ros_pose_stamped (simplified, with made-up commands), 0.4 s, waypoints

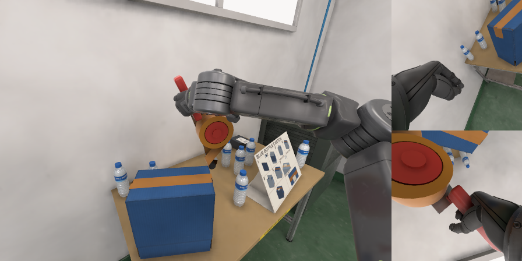R 577 -219 579, 84 -53 12, 48 61 -63, 0, tips 8 23 105, 20 32 75, 4 26 68, -7 21 69, -16 27 73. L 519 300 403, 0 0 -100, -94 34 0, 0, tips 10 -37 102, 19 -42 105, 3 -43 106, -11 -42 102, -23 -44 92. Base. Head -23 24. Camera 138 -35 683, 84 -36 -40, -39 -92 0
right_pose: {position: {x: 0.5770, y: -0.2192, z: 0.5788}, orientation: {x: -0.038, y: 0.660, z: -0.439, w: 0.608}}
right_gripper: {position: 0.0000}
right_thumb: {thumb_x: 0.0080, thumb_y: 0.0227, thumb_z: 0.1052}
right_index: {index_x: 0.0197, index_y: 0.0319, index_z: 0.0753}
right_middle: {middle_x: 0.0044, middle_y: 0.0257, middle_z: 0.0677}
right_ring: {ring_x: -0.0069, ring_y: 0.0211, ring_z: 0.0686}
right_little: {little_x: -0.0163, little_y: 0.0269, little_z: 0.0730}
left_pose: {position: {x: 0.5186, y: 0.2999, z: 0.4027}, orientation: {x: 0.573, y: -0.820, z: 0.001, w: 0.002}}
left_gripper: {position: 0.0000}
left_thumb: {thumb_x: 0.0103, thumb_y: -0.0375, thumb_z: 0.1016}
left_index: {index_x: 0.0186, index_y: -0.0415, index_z: 0.1053}
left_middle: {middle_x: 0.0032, middle_y: -0.0425, middle_z: 0.1057}
left_ring: {ring_x: -0.0105, ring_y: -0.0422, ring_z: 0.1019}
left_little: {little_x: -0.0228, little_y: -0.0440, little_z: 0.0920}
base: {forward: 0.0000, left: 0.0000, turn_left: 0.000}
head: {pan: -0.405, tilt: 0.414}

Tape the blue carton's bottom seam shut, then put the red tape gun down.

right_pose: {position: {x: 0.5775, y: -0.2192, z: 0.5790}, orientation: {x: -0.041, y: 0.661, z: -0.440, w: 0.606}}
right_gripper: {position: 0.0006}
right_thumb: {thumb_x: 0.0069, thumb_y: 0.0272, thumb_z: 0.1049}
right_index: {index_x: 0.0203, index_y: 0.0285, index_z: 0.0728}
right_middle: {middle_x: 0.0037, middle_y: 0.0250, middle_z: 0.0655}
right_ring: {ring_x: -0.0070, ring_y: 0.0208, ring_z: 0.0665}
right_little: {little_x: -0.0141, little_y: 0.0246, little_z: 0.0677}
left_pose: {position: {x: 0.5190, y: 0.2999, z: 0.4026}, orientation: {x: 0.574, y: -0.819, z: -0.002, w: -0.001}}
left_thumb: {thumb_x: 0.0111, thumb_y: -0.0370, thumb_z: 0.1018}
left_index: {index_x: 0.0193, index_y: -0.0410, index_z: 0.1047}
left_middle: {middle_x: 0.0033, middle_y: -0.0402, middle_z: 0.1045}
left_ring: {ring_x: -0.0105, ring_y: -0.0425, ring_z: 0.1020}
base: {forward: 0.0261, left: -0.1185, turn_left: 0.102}
